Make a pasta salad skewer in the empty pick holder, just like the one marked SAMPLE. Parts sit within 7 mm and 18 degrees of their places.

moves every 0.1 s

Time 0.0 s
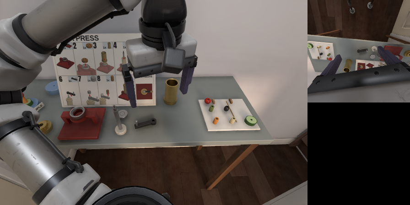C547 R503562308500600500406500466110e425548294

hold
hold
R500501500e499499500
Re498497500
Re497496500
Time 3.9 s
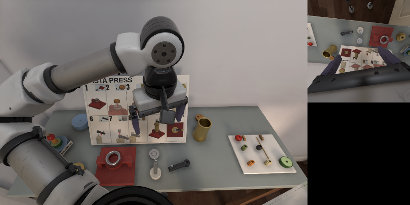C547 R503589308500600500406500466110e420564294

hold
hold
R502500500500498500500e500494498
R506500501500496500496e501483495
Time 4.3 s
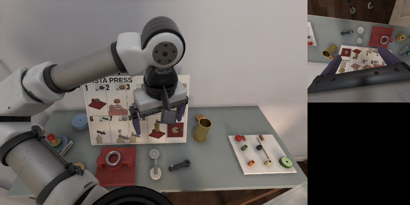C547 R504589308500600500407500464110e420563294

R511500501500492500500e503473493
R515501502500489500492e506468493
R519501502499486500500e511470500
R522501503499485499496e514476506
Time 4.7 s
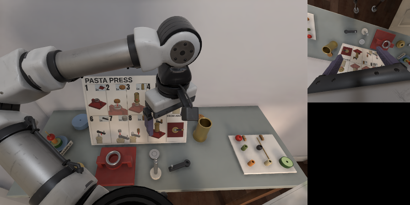C547 R510590309500600499413499450102e423550292

R523501503500484499500
R524502503500483499496
R525503503499483499500e518491517
R525503503499483498496e518502522
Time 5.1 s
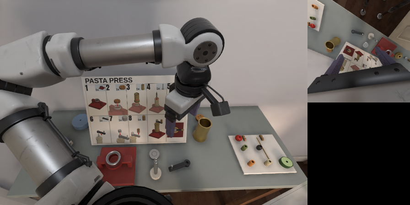C547 R520591310501600499428500430094e431543298

R524504504499483498500e517507523
R523505504499483498496e517509523
R523505503499483498500e517509522
R524504502499484498496e518507520
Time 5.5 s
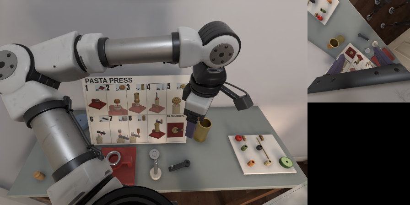C547 R530593312504600498448500414086e439546307

R524504502499484498500e517503516
R524505503499483497496e517502513
R523506503500483497500e516500511
R524507502500483497496e516503513
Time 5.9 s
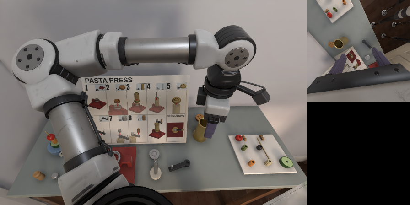C547 R542595313508600498474500403074e446547314

R524508502500483497500e517502512
R524508503499484497496e517504512
R524507503500484497500e516501510
R524506503500483496496e517505511
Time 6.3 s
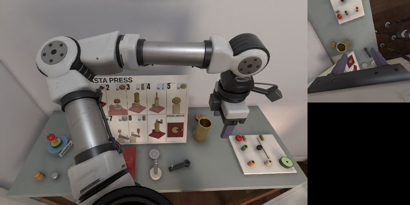C547 R552598314513599500499500400066e454547319

R524506503500483496500e517503510
R524507503500484497497e518503510
R523507503501484497500e518500508
R523507502501483496496e518498506
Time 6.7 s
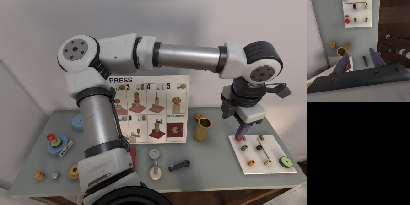C547 R563602315517598504524500403059e462549323

R523507502502483496500e519502508
R524508502502484497496e522509511
R524509502502484496500e522505508
R522510501502483496497e520498505
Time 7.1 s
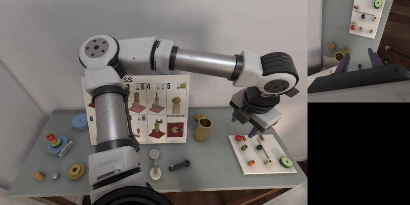C547 R573605316520597511548500412052e471550327

R521510501502483496500e521503506
R521512501503484496496e523511509
R522513501503484496500e525508507
R523513500504484496497
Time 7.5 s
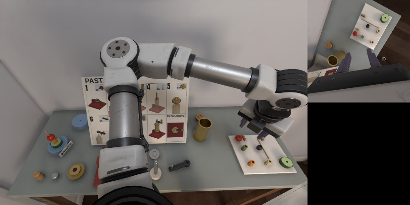C547 R582610316522595520568500427045e481552329

R523513500504484496500
R523514500505484495496
R523515501505484496500
R523515500505485496497
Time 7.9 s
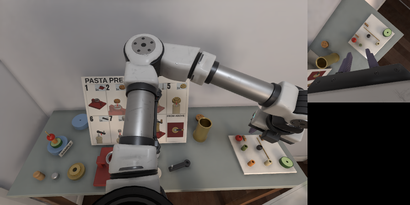C547 R592617317521592532583500445038e494551330

R523516499506485496500
R522517499507484497497
R522517499507484497500
R522518499507485497497
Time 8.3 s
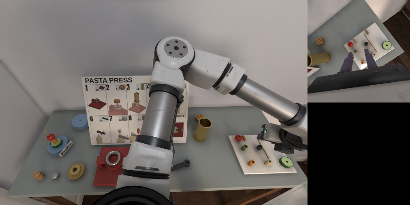C547 R601623316517588544593501463035e511552329

R522519498507485498500
R522519496507485498497
R522519496507485498500
R521519497508486499500
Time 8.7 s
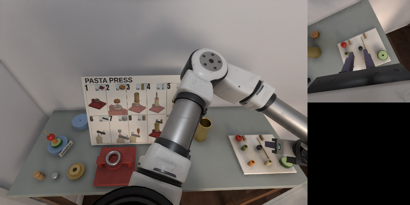C547 R610632315508583556599500485029e530557324

R519517498507487499500
R516515498506489499497
R512511498504493500500
R507507498503496500500
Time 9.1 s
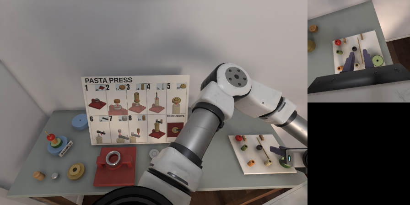C547 R617638314499578563600500502026e543563318

R503503499502498500500
hold
hold
hold
R500501502500500500497
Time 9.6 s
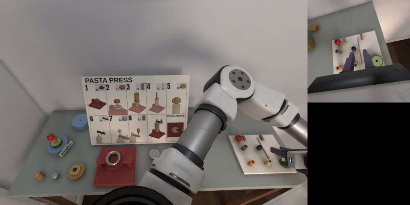C547 R618639314498576565600500503026e545563317

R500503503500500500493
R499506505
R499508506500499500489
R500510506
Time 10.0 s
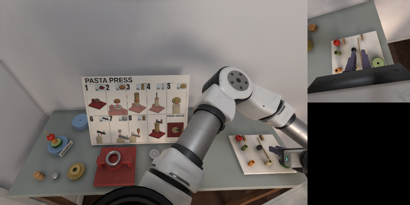C547 R618642316497576564600500504015e545565318

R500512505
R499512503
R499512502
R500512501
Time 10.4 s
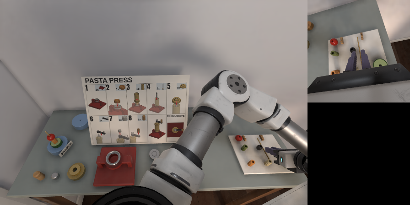C547 R618646318497576564600500504015e545568318

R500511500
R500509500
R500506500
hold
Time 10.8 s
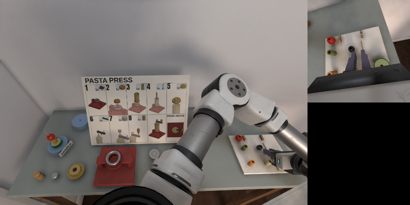C547 R618650318497576565600500504015e546570318

hold
R500500500
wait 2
R501500499
R503500498
R505500497
R506501496
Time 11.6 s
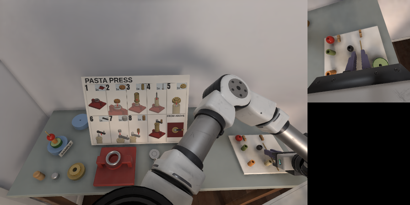C547 R619650317497576565600500504015e547570317

R506501494
R505500492
R503500491
R502501491
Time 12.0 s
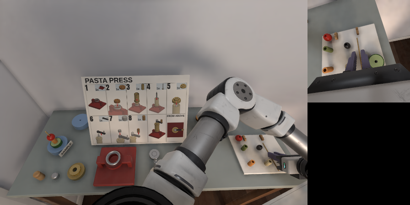C547 R621651314497576565600500504015e549571316

R501502491
R501502491
R500504492
R500506494
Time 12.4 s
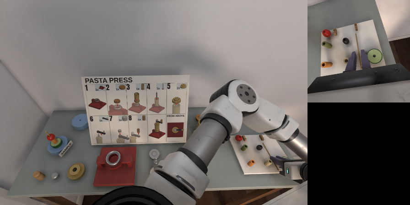C547 R621652310497576565600500504015e551572314

R500506497
R500504499
R500503500
hold
R500503500499500500500
hold
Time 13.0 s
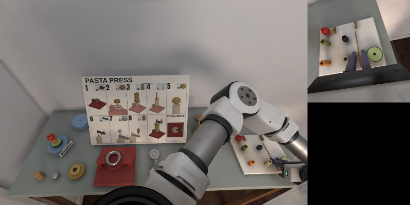C547 R621653309497576565600500504015e552573314

R500503500499500500495
hold
R500503500499500500495
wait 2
R500503500500500500497
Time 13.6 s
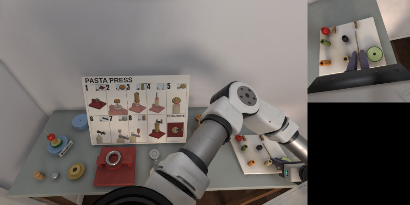C547 R621653309497577564600500504010e551573314

hold
hold
hold
hold
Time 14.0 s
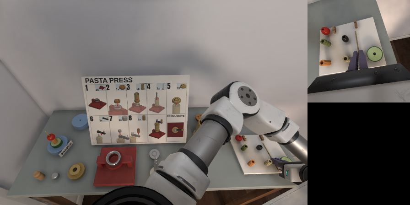C547 R621653309497576565600500505005e552573314

R500503501499500500497
hold
hold
hold
R500500501
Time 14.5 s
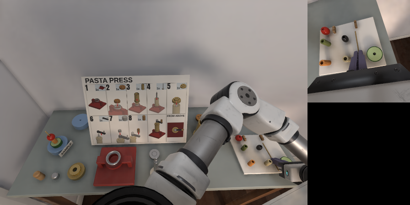C547 R621653309497576564600500505002e551573314

R500496501500500500504
R500489501
R500483500
R499481500
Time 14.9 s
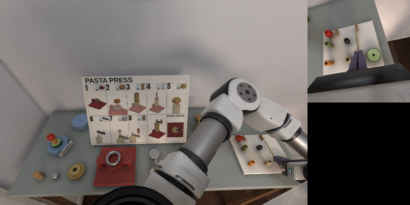C547 R621648309497577564600500505003e551571314

R498481500
R496481501
R494482502
R493483503
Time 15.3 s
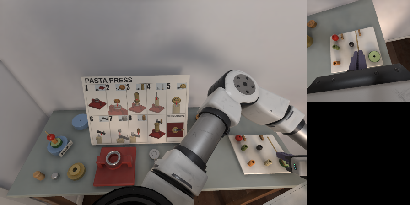C547 R619640310497577564600500504003e548566315

R493485502
R495488502
R496492501
R498496501
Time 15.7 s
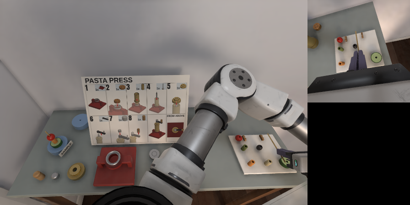C547 R617635311497576564600500505003e545562317

hold
hold
hold
R495495502498503500500
R489488504497506500500
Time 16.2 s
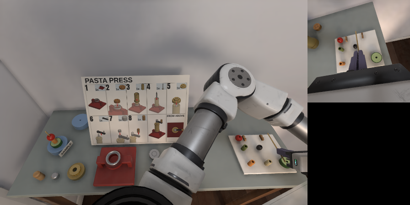C547 R616634311498577564600500503003e543562318

R480480507495510500500
R474475509493514500500
R470473510492515501500
R469474510493516502500e444488517
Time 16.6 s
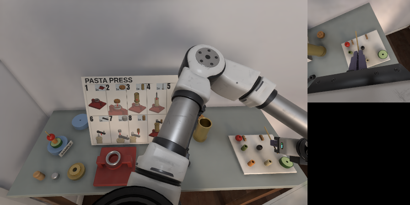C547 R608626314508582557599500487003e525553325

R468475510493517502500e441501517
R466477511493516502500e440503513
R466480511493516503500
R466482509493517503500
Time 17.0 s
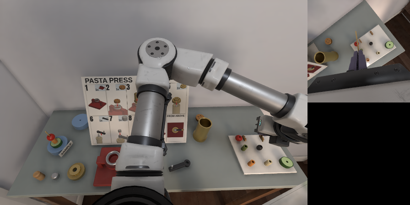C547 R594615318518587545593500463003e499553330

R466483507493517504500
R464485506494516504500
R463487506494516504500
R463488507494517504500
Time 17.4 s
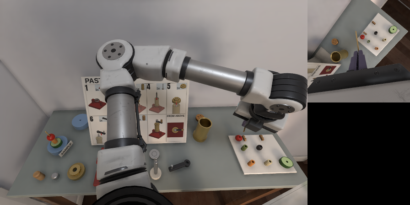C547 R576607322523593530579500439003e476554329

R463488508495517505500
R464489508496517505500
R464489507496517505500
R463489507496517505500e467505486
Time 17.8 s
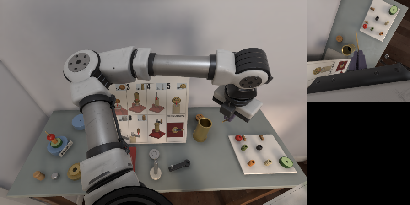C547 R563603324523595519563500422003e458559325

R462490507497517506500e468503485
R461490507497518506500
R461491506497518506500
R461492505498517506500
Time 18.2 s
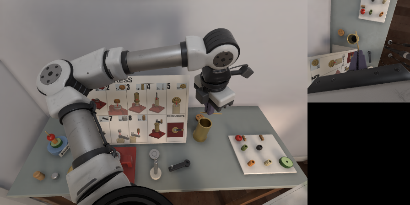C547 R544598327519598508538500407003e445561318

R461493505498517506500
R460494505498517507500
R460495505499517507500e479494481
R460495505499517507500e477480474
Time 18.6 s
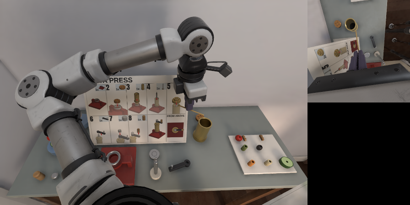C547 R527595329511599502513500401003e435563311

R459495505500517507500e478474470
R459496505500517507500e481480472
R460498505500517507500e483482472
R460499505501517507500e484488474
